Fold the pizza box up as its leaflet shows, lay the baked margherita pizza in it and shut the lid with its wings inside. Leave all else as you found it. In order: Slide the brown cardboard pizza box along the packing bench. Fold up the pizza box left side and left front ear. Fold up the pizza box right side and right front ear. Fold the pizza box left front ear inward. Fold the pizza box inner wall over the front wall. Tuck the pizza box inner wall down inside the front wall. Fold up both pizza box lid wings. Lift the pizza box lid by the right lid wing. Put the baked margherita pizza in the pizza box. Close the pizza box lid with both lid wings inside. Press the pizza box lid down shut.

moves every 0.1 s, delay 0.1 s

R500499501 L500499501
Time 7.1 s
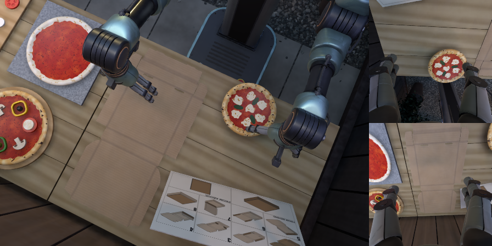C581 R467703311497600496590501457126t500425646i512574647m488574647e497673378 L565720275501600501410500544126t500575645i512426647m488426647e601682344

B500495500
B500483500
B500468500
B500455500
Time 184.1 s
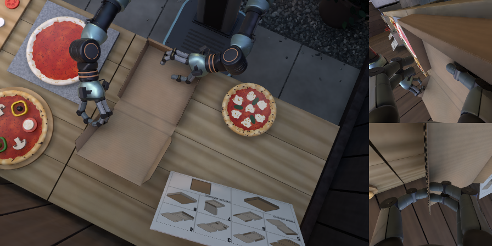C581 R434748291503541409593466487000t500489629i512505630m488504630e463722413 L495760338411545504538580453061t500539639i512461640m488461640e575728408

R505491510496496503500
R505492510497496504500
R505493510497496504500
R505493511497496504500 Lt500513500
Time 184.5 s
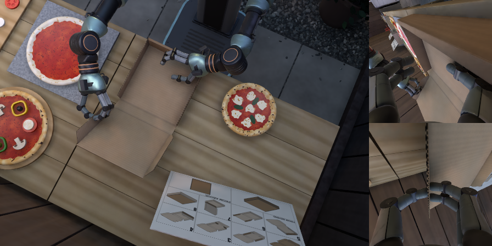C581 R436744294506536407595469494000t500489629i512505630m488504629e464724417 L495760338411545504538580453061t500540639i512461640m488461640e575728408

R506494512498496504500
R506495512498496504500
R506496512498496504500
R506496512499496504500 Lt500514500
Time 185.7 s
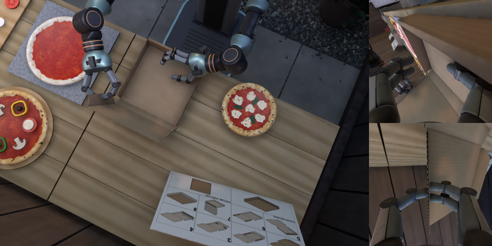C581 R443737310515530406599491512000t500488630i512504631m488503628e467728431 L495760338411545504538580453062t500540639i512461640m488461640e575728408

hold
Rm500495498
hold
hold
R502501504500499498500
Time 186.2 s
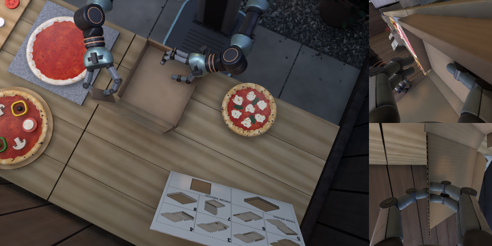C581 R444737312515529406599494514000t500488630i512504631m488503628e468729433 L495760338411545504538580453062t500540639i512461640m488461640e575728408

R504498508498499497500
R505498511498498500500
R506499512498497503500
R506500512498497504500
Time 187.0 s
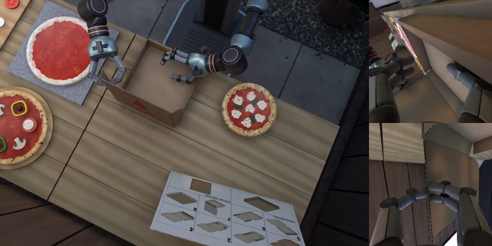C581 R447737321519526405598501520000t500488630i512504631m488504629e469730442 L495760338411545504538580453062t500540639i512461640m488461640e575728408

R507504511500499505500t500509494i500495496m500496499
R507505511501499505500
R507506511501499505500
R506506511500500505500
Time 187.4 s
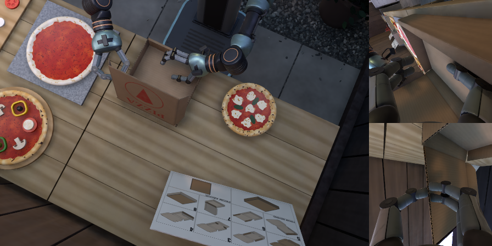C581 R450738326519528406597509522000t500488630i512504631m488504629e472730447 L495760338411545504538580453062t500540639i512461640m488461640e575728408

R506507511500500505500
R506508510500500505500
R506508510500500506500
R505508510500501505500
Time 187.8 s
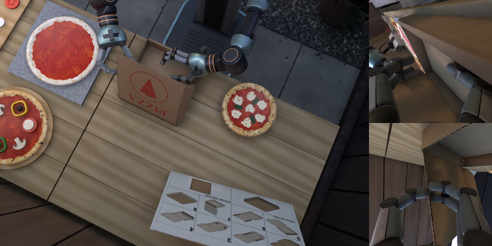C581 R452740330516528405596516521000t500488629i512504631m488504629e477729453 L495760338411545504537580453062t500540639i512461640m488461640e575728408

R506509510499501505500
R504506507 Lt500513500
R502503503
hold
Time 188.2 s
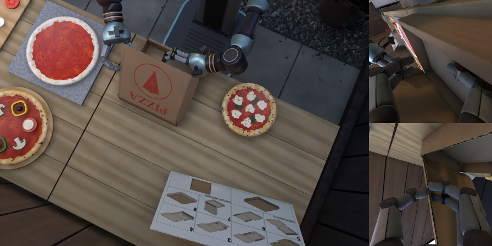C581 R453743334513528405595523520000t500488630i512504631m488504630e481728457 L495760338411545504538580453062t500540639i512461640m488461640e575728408

R501500500501500500500
R501500500
hold
hold
R499497496501500497500
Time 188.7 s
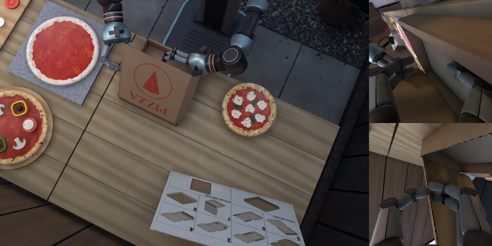C581 R453743334513528405595524520000t500488630i512504631m488504630e481728457 L495760338411545504538580453062t500540639i512461640m488461640e575728408

R497493490502499495500
R495491486503499494500
R493491485503499493500m500494497
R493492484502500492500
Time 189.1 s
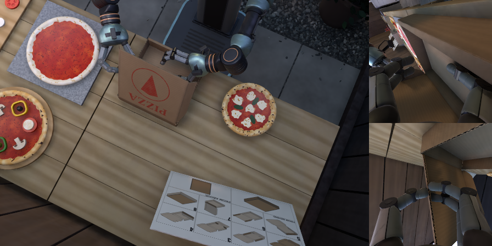C581 R452741332515529405596519521000t500488630i512504630m488505630e478729453 L495760338411545504538580453062t500540639i512461640m488461640e575728408

R494493484501501492500
R494494484501501493500
R494495483501501493500i500496498m500493495 Lt500513501
R494495483501502493500
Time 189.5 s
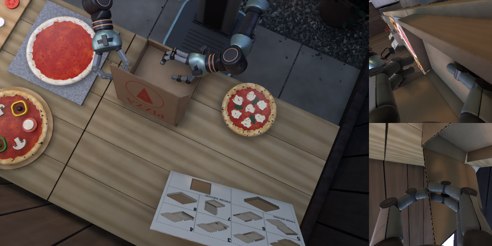C581 R449738325518530406598506521000t500489629i512504629m488505631e472730446 L495760338411545504538580453062t500540639i512461640m488461640e575728408

R494496484501502493500
R494497483500503493500
R493497483500503493500i500497500
R493498483501503493500
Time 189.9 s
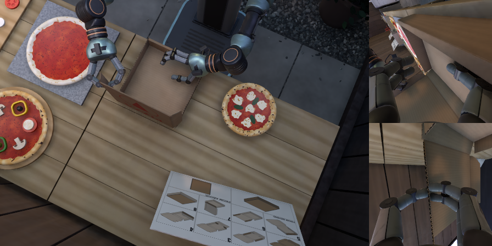C581 R446737319519529406598496518000t500489629i512504629m488505631e468729439 L495760338411545504538580453062t500540639i512461640m488461640e575728408

R493499483501504494500
R493501484501504494500
R494501484502504494500
R493503484503505494500m500492494
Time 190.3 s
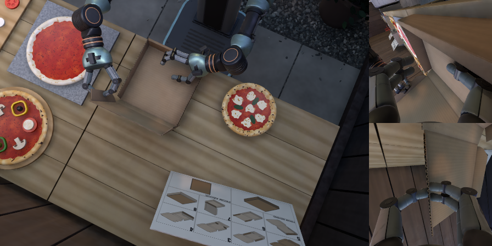C581 R443737311517529406598485513000t500489629i512504630m488505631e466729432 L495760338411545504538580453062t500540639i512461640m488461640e575728408

R494503485502505495500
R496502490501503496500
R498500496
hold
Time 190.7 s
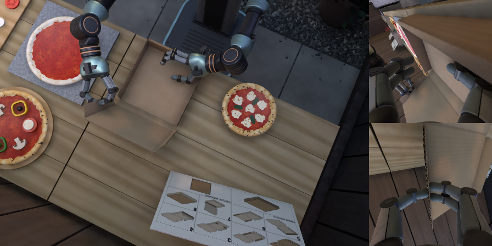C581 R441738305514531406597476506000t500490629i512505630m488505631e465727427 L495760337411545504538580453062t500540639i512461640m488461640e575728408

R500499500
Rt500506496m500493494
Rt500503499i500498500m500497498 Lt500512501
Rt500499500i500501500m500501500
Rt500498500i500502500m500502500
Rt500497500i500503500m500503500
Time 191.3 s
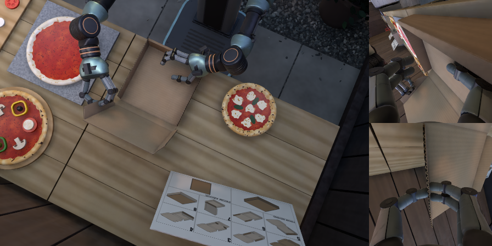C581 R440738304513530406597476506000t500489629i512505631m488505631e465727426 L495760337411545504538580453062t500540639i512461640m488461640e575728408

Rt500496500i500504500m500504500
Rt500490501i500512500m500512500
Rt500484501i500519500m500516500
Rt500482504i500523505m500523505
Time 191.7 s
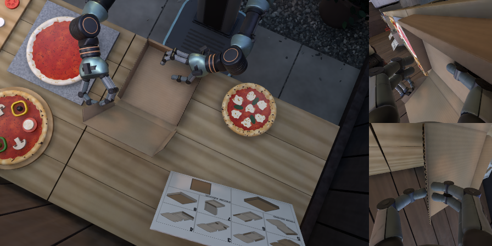C581 R440738304513530406597476506011t500483630i512511631m488511631e465727426 L495760337411545504538580453062t500540639i512461640m488461640e575728408

Rt500483510i500519508m500520508
Rt500489508i500512507
Rt500494504i500508504m500508504
hold
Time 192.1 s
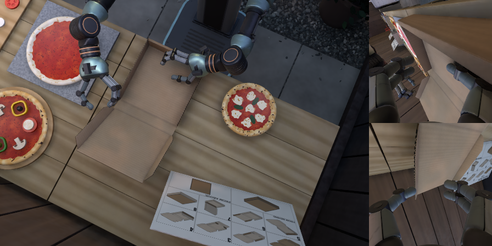C581 R440738304513530406597476506052t500464637i512533637m488533637e465727426 L495760337411545504538580453062t500540639i512461640m488461640e575728408

Ri500503501
hold
hold
Rm500501500
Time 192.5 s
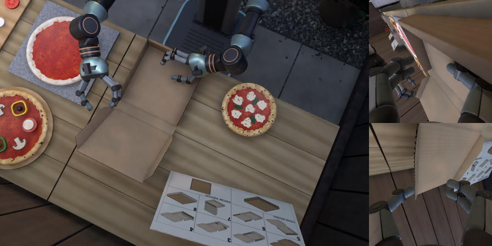C581 R440738304513530406597476506061t500460639i512539640m488538640e465727426 L495760337411545504538580453062t500540639i512461640m488461640e575728408

hold
hold
R498495512
R495490526 L501506502
R497491526503503497500 L501496502t500513501
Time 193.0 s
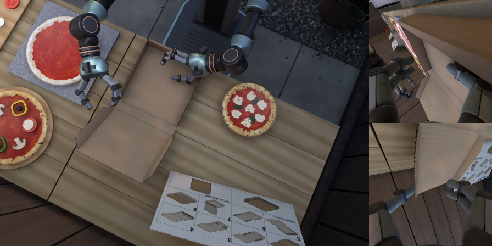C581 R440737306513530406597476506062t500460639i512539640m488539640e464728428 L495760337411545504538580453061t500540639i512461640m488461640e575728408

R501496518506506493500 L502485502502501500500
R504499512507507491500 L504479499505498499500
R506499510507507491500 L504480497507495498500t500496500
R505499510507508491500 L504483495508493497500t500490499
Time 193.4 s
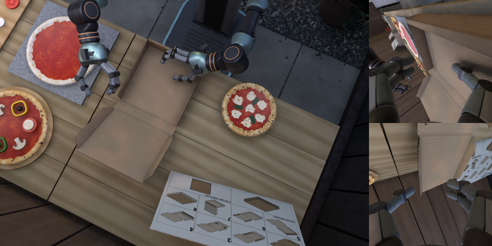C581 R440735315510536407595468497062t500460639i512539640m488539640e465729435 L495755337411546505539581456073t500552640i512461640m488461640e575728408

R504500510508508490500 L504485493509493497500t500490499
R503501508508507490500 L504487491509493497500t500493499
R503502506508508490500 L505489490509493496500
R503501506508508490500 L504492490508492496500
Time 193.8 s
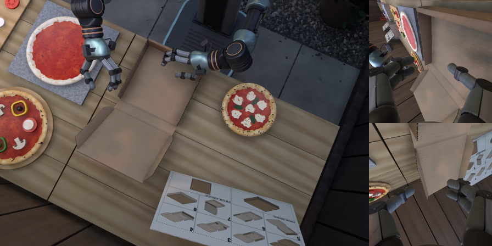C581 R442735319505546411588455482062t500460639i512539640m488539640e469729436 L497749335413550502547583471063t500542639i512461640m488461640e574728407

R503501507507507490500 L504494492508492496500
R503501506507508490500 L503494493509493496500
R503502506508508490500 L502495492509493496500
R503501505508508491500 L502496492509493496500
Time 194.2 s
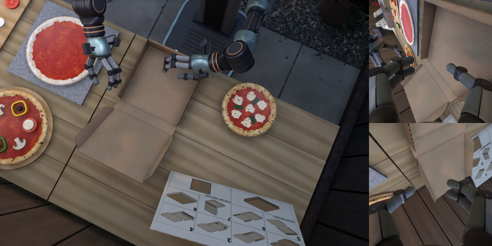C581 R443736321502555416577445467062t500460639i512539640m488539640e471729434 L499746331417555499555583488062t500540639i512461640m488461640e573729403

R503501506508508491500 L502496493508493496500
R504501506508507490500 L502496494508493496500
R504501506508507490500 L502496493508493496500
R503501506507508490500 L502496493508493496500
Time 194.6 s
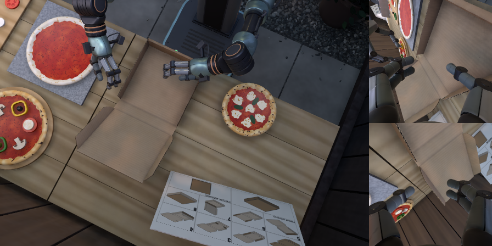C581 R444736323501563422565440453062t500460639i512539640m488539640e473729431 L500744328420560498560580503062t500540639i512461640m488461640e571729400

R503501506508508490500 L502497493509493496500
R504501505508507491500 L502497493509493496500
R505501505508507490500 L502497493509493496500
R504501505508508490500 L502497493508493496500
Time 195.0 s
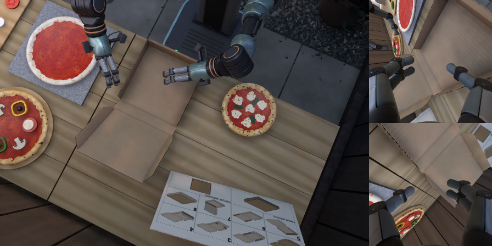C581 R446737326503572431547438437062t500460639i512539640m488539640e473728428 L500743325425566498564574522062t500540639i512461640m488461640e569729395

R504501505508508491500 L501498493508493496500
R504501505507508490500 L501498493509493496500
R504501504507507490500 L501497493509493496500
R504501504508507490500 L501498494508493496500
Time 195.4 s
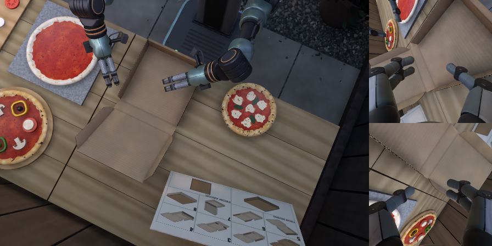C581 R448737327507579439529440426062t500460639i512539640m488539640e473727425 L501742322429571499565566539062t500540639i512461640m488461640e567729390

R504501504508508490500 L501499494508493496500
R504502504508508490500 L502499494509492496500
R505502504508507491500 L502499494509493496500
R505501503507507491500 L501499494508493496500
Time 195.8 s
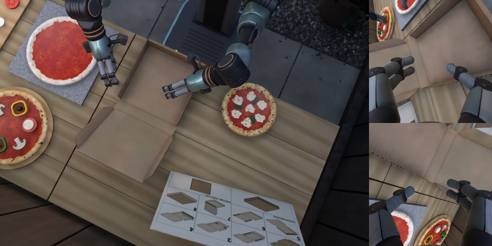C581 R449738328512584446513445417062t500460639i512539640m488539640e470726421 L501741319433574501564557552062t500540639i512461640m488461640e565728385

R505501502507508490500 L501499494508493496500
R505502502508508490500 L501500495509493496500
R506502502508508490500 L501500494509493496500
R506502502508508490500 L501500494508493496500
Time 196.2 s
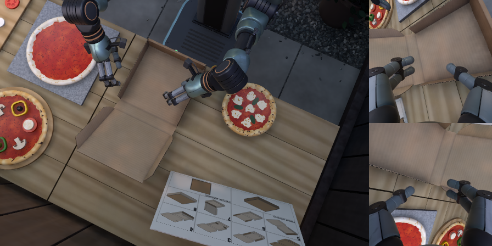C581 R452739329520587455494456411062t500460639i512539640m488539640e468725419 L501741316438579505560543567062t500540639i512461640m488461640e564727379

R506502502508508490500 L501500495508493496500
R507502502507507490500 L501500495509492496500
R508503502507507490500 L501501495509492496500
R508502501507508490500 L501501495508493497500
